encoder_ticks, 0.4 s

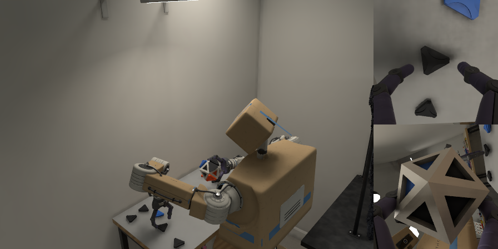R joints 58 52 -97 85 33 56 -80, 418 -145 168, 11 97 21, -36 24 -90, 87, tips 0 -49 146, 0 54 145. L joints 105 24 -116 95 -68 11 -110, 419 215 44, 1 -2 -100, 0 -100 2, 66, tips 0 41 146, 0 -41 147. Torso joints 467. Base. Camera -529 935 1020, 67 -64 -38, -71 -70 -5
2706,2638,941,3018,2425,2681,1134,87,0,-49,146,0,54,145,3248,2322,733,3124,1273,2171,793,66,0,41,146,0,-41,147,467,0,0,2048

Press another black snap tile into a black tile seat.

2707,2638,941,3018,2425,2680,1133,72,0,-25,144,0,1,135,3243,2320,732,3122,1276,2168,792,59,0,36,146,0,-36,147,467,0,0,2048
